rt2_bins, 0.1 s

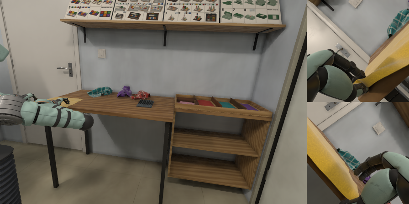R 602 -118 802, 68 -6 -73, 73 8 68, 48, tips 13 9 105, 18 70 105, 4 70 105. L 598 112 813, 66 0 -75, -75 0 -66, 0, tips 12 -34 103, 20 -42 104, 3 -43 104. Base. Camera -320 -871 1158, 95 13 -27, 15 -99 6

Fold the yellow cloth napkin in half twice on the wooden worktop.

0 128 128 128 128 128 128 102 128 128 128 128 128 128 128 128 128 128 128 128 128 128 128 255 128 128 128 128 128 128 128 128 128 128 128 128
